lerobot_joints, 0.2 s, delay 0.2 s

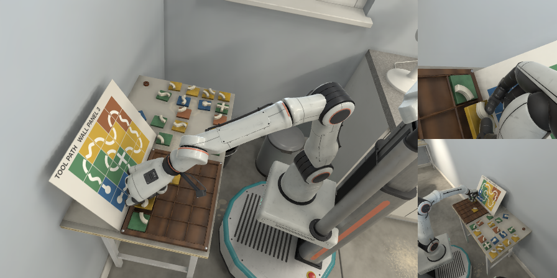R joints -37 10 102 -15 31 -20, 584 381 46, 23 -13 -96, 64 77 5, 0, tips 24 51 155, 26 79 157, 9 64 89, -14 61 80, -31 60 72. Torso joints 281. Base. Camera 312 756 930, 14 -62 -77, -93 -35 11
{"j1.pos": -37.1, "j2.pos": 9.8, "j3.pos": 102.0, "j4.pos": -15.2, "j5.pos": 30.5, "j6.pos": -20.3, "grip.pos": 0, "thumb_x.pos": 24.2, "thumb_y.pos": 50.9, "thumb_z.pos": 154.6, "index_x.pos": 26.0, "index_y.pos": 79.4, "index_z.pos": 156.7, "middle_x.pos": 9.4, "middle_y.pos": 64.2, "middle_z.pos": 88.8, "ring_x.pos": -14.2, "ring_y.pos": 60.7, "ring_z.pos": 79.7, "little_x.pos": -31.3, "little_y.pos": 59.8, "little_z.pos": 72.2, "t1.pos": 281.2, "forward.pos": 0.0, "left.pos": 0.0, "turn_left.pos": 0.0}

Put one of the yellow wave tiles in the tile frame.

{"j1.pos": -37.0, "j2.pos": 9.8, "j3.pos": 102.4, "j4.pos": -14.2, "j5.pos": 29.4, "j6.pos": -20.5, "grip.pos": 0, "thumb_x.pos": 25.3, "thumb_y.pos": 58.1, "thumb_z.pos": 151.4, "index_x.pos": 27.3, "index_y.pos": 72.4, "index_z.pos": 153.3, "middle_x.pos": 9.4, "middle_y.pos": 64.2, "middle_z.pos": 88.7, "ring_x.pos": -14.3, "ring_y.pos": 60.3, "ring_z.pos": 79.9, "little_x.pos": -30.8, "little_y.pos": 59.8, "little_z.pos": 72.2, "t1.pos": 281.3, "forward.pos": 0.2, "left.pos": 0.0, "turn_left.pos": 0.0}
